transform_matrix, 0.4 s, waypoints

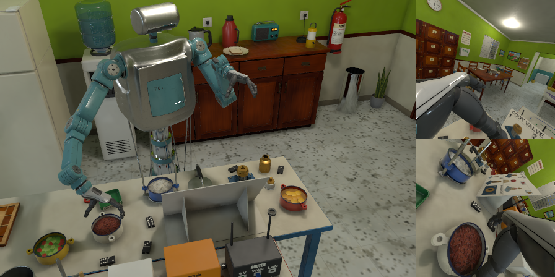R 462 -515 94, 20 -15 -97, 60 80 0, 96, tips 15 -27 114, 21 121 114, 4 122 115. L 503 158 458, 66 -57 -50, -71 -69 -14, 96, tips 15 12 123, 21 -106 124, 4 -106 125. Base. Camera 1506 -727 1097, -69 48 -54, 59 81 -2
right matrix: -0.777 0.595 0.205 0.462 0.576 0.804 -0.151 -0.515 -0.254 0.001 -0.967 0.094; gripper: 0.096; thumb: 0.015 -0.027 0.114; index: 0.021 0.121 0.114; middle: 0.004 0.122 0.115
left matrix: 0.263 -0.706 0.658 0.503 -0.445 -0.694 -0.566 0.158 0.856 -0.144 -0.497 0.458; gripper: 0.096; thumb: 0.015 0.012 0.123; index: 0.021 -0.106 0.124; middle: 0.004 -0.106 0.125
base: 0.000 0.000 0.000

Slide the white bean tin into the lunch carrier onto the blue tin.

right matrix: -0.777 0.596 0.205 0.462 0.576 0.803 -0.153 -0.515 -0.256 0.000 -0.967 0.048
